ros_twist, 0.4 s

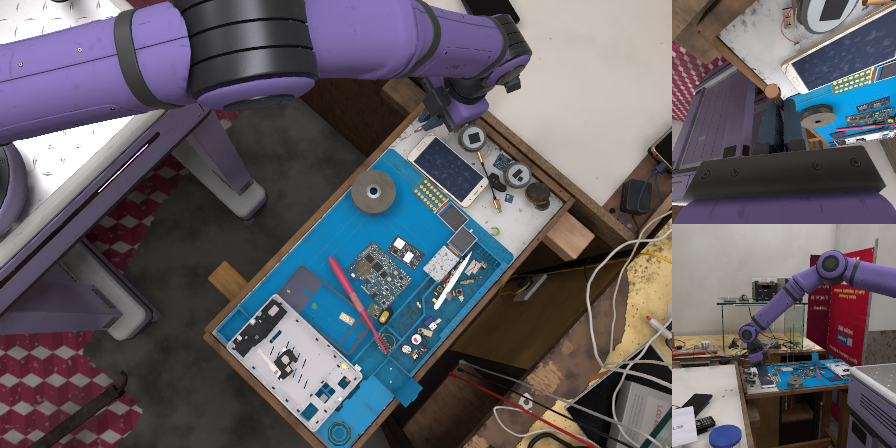R 633 514 77, -11 -31 -94, 94 -34 0, 5. Camera 737 156 933, -12 13 -98, 73 68 1

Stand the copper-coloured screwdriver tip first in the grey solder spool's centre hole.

twist: {linear: {x: 0.009, y: -0.142, z: 0.082}, angular: {x: 0.93, y: -0.41, z: -0.15}}
gripper: {position: 0.000}
